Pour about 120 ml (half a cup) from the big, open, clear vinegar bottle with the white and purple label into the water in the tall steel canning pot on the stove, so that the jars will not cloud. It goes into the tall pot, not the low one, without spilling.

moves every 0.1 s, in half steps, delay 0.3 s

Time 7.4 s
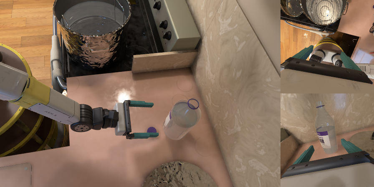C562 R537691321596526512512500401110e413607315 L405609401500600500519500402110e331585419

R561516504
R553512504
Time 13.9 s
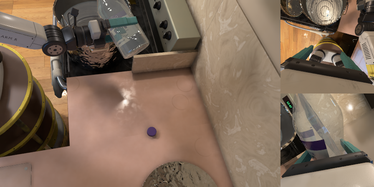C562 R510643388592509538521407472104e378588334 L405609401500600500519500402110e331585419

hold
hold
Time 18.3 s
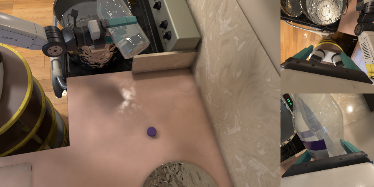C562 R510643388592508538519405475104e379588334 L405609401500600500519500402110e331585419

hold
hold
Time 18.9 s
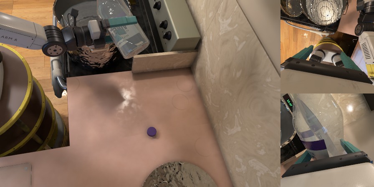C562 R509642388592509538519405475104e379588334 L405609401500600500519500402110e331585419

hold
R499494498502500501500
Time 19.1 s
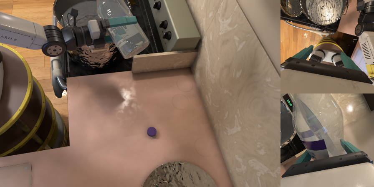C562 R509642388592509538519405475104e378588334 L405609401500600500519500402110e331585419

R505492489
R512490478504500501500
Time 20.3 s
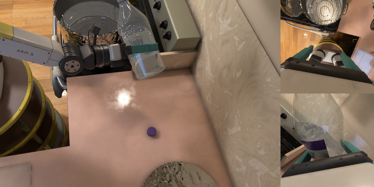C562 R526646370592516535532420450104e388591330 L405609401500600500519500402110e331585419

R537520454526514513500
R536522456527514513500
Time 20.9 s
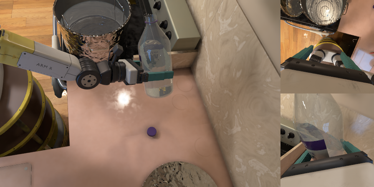C562 R541656354594522527535448422104e399596328 L405609401500600500519500402110e331585419

R536532458527514509500
R538536456527514507500
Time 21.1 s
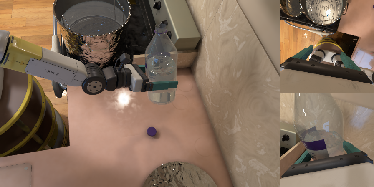C562 R545659349594524524532458415104e403599327 L405609401500600500519500402110e331585419

R541542455527514507500
R541546453527516507500
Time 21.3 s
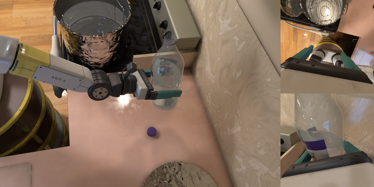C562 R550663344595524522529469410104e408602325 L405609401500600500519500402110e331585419

R542554451526516505500
R541562453522514502500
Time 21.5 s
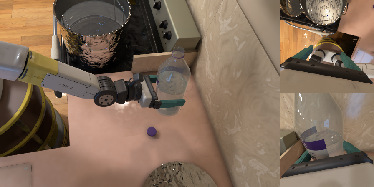C562 R555668339595525519525479405104e412605323 L405609401500600500519500402110e331585419

R538570458516510502500
R532572465508506502500
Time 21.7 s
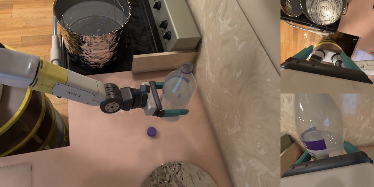C562 R560674334595526516519490402104e417610321 L405609401500600500519500402110e331585419

R521566475
R512558487501502498500
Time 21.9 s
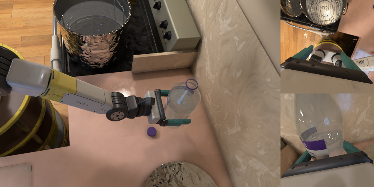C562 R565683329596526514514498401104e423616320 L405609401500600500519500402110e331585419

R503540497
R498526501
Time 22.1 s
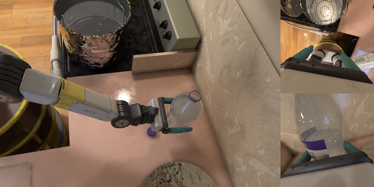C562 R568689326596526513513501401104e429623318 L405609401500600500519500402110e331585419

R496508501
hold
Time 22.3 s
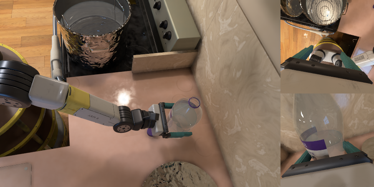C562 R570698323596525512512501401104e432628317 L405609401500600500519500402110e331585419

hold
R498500501499500502514
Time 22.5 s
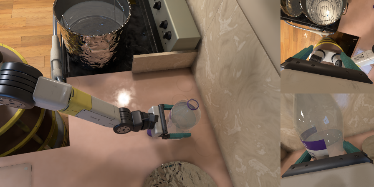C562 R570700323596525512512501401104e434630317 L405609401500600500519500402110e331585419

hold
R496498499
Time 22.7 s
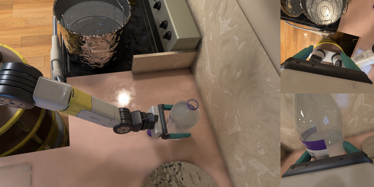C562 R570700323596525512512500401104e434630317 L405609401500600500519500402110e331585419

R496498499
hold
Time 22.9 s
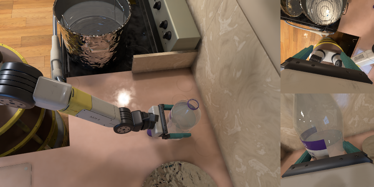C562 R570701324596526512512500401104e434630318 L405609401500600500519500402110e331585419

R496502501
R492490500
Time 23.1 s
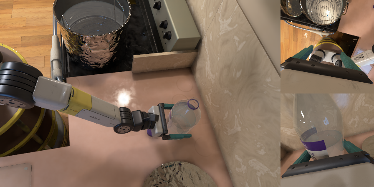C562 R570700324596526512512500401110e434630318 L405609401500600500519500402110e331585419

R484478500
R478470498
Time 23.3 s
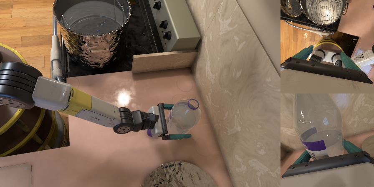C562 R570700323596526512512500401110e434630317 L405609401500600500519500402110e331585419

R472464497
R462462496
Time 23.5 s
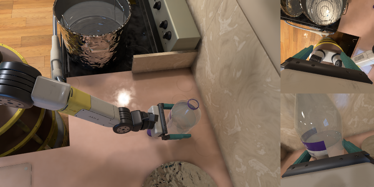C562 R569699323596526512512500401110e433629317 L405609401500600500519500402110e331585419

R452458496
R431456494
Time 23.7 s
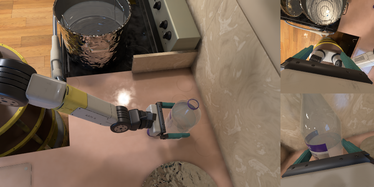C562 R568696323596526512512500401110e431626317 L405609401500600500519500402110e331585419

R413458492
R404466489
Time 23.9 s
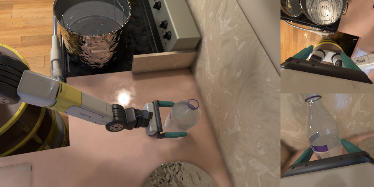C562 R564693323596526512512500401110e428622317 L405609401500600500519500402110e331585419

R402476489
R406484490
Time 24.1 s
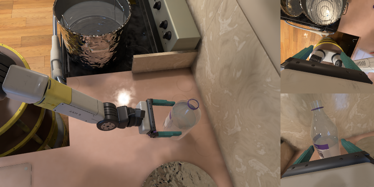C562 R557688322596526512512500401110e422615316 L405609401500600500519500402110e331585419

R416492490
R437496494
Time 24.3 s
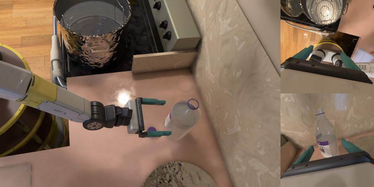C562 R544684320596526511512500401110e415609315 L405609401500600500519500402110e331585419

R459498498
R480498499
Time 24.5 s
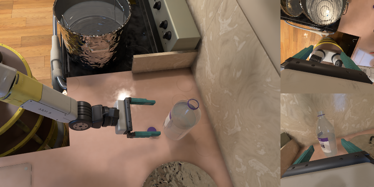C562 R534682319596526511512500401110e408603314 L405609401500600500519500402110e331585419

hold
hold
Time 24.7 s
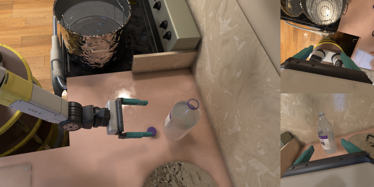C562 R528682318596526512512500401110e403600313 L405609401500600500519500402110e331585419

hold
hold
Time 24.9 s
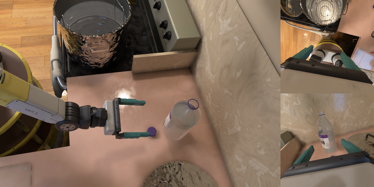C562 R527682318596526512512500401110e402600313 L405609401500600500519500402110e331585419

hold
hold
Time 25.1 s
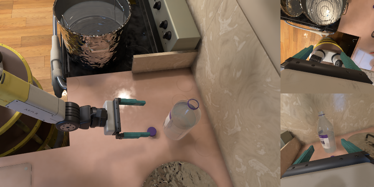C562 R527682318596526512512500401110e402599313 L405609401500600500519500402110e331585419

hold
hold
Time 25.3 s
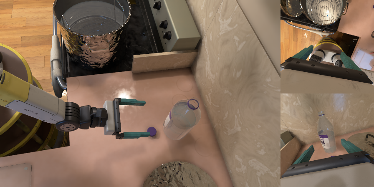C562 R527682318596526512512500401110e402600313 L405609401500600500519500402110e331585419

hold
hold
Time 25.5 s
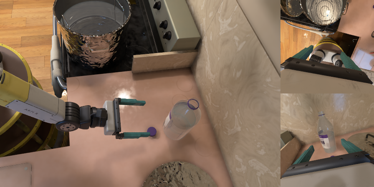C562 R527682318596526512512500401110e402600313 L405609401500600500519500402110e331585419

hold
hold
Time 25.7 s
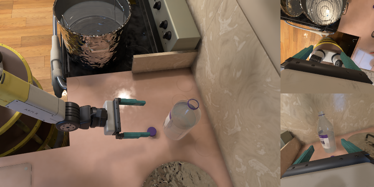C562 R527682318596526512512500401110e402600313 L405609401500600500519500402110e331585419

hold
hold
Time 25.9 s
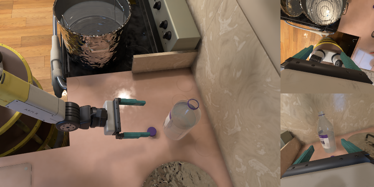C562 R527682318596526512512500401110e402600313 L405609401500600500519500402110e331585419

hold
hold
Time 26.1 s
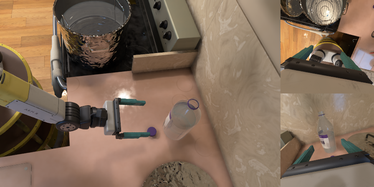C562 R527682318596526512512500401110e402600313 L405609401500600500519500402110e331585419

hold
hold
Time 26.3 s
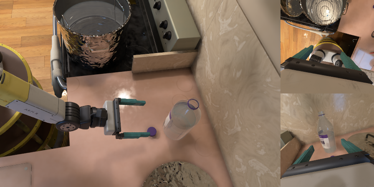C562 R527682318596526512512500401110e402600313 L405609401500600500519500402110e331585419

done
